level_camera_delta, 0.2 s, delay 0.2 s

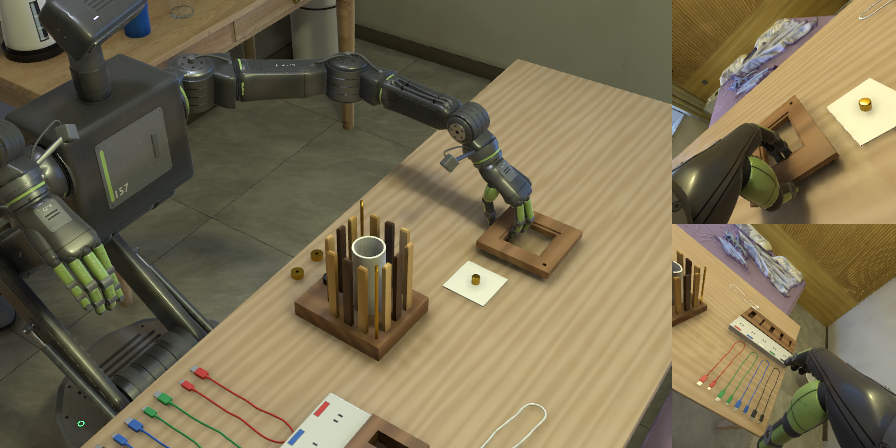R -377 821 880, 0 100 0, 80 0 -60, 96, tips 15 -12 123, 21 106 124, 4 106 125, -13 107 122, -28 104 102. L 303 1098 1312, 0 100 0, -81 0 59, 31, tips 15 -24 124, 24 -70 125, 6 -70 125, -10 -43 56, -22 -42 51. Base. Camera 1128, -2 64 77, 100 3 0

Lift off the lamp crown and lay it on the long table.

R500500500500500500500 L500509500500500500485t504463486i497520494m499520492r500501500l500500500 B500500500
